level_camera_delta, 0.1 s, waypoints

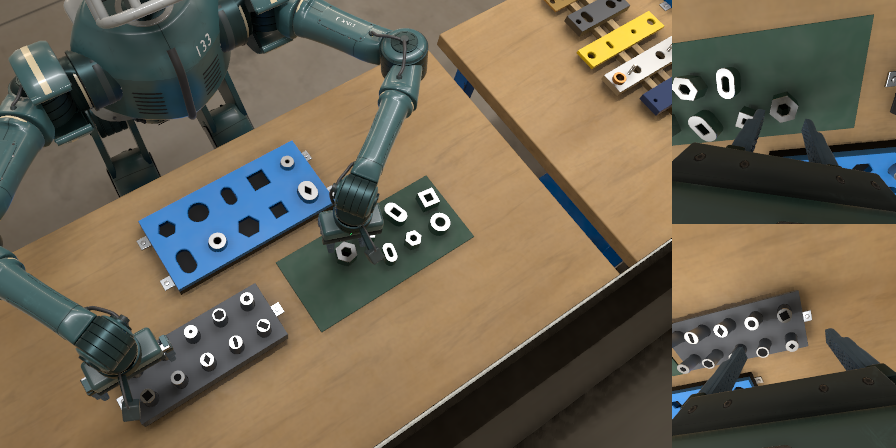R -258 1121 222, 0 100 0, -84 0 -54, 110. L 96 1192 494, 0 100 1, -97 0 -23, 53. Base. Camera 1253, 6 91 41, 100 -6 0

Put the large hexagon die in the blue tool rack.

R500500500500501500500 L501528498499500500500 B500500500
